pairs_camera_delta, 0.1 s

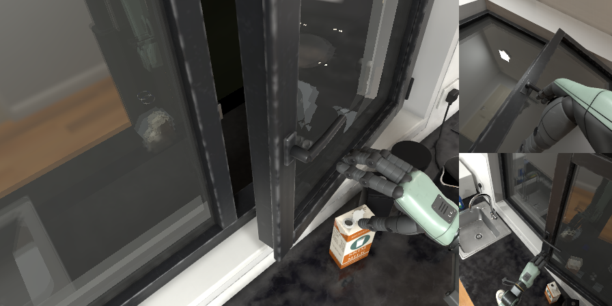R 237 79 706, -65 -6 76, -41 -82 -41, 115, tips 22 -11 148, 27 126 149, 5 126 150, -16 126 145. Camera 1970, -11 -67 -74

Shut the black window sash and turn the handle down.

position x=+0 y=+0 z=+0 grip=-30 thumb thumb_x=+71 thumb_y=+74 thumb_z=-20 index index_x=+5 index_y=+33 index_z=-20 middle middle_x=+0 middle_y=+37 middle_z=-11 ring ring_x=-2 ring_y=+14 ring_z=-5
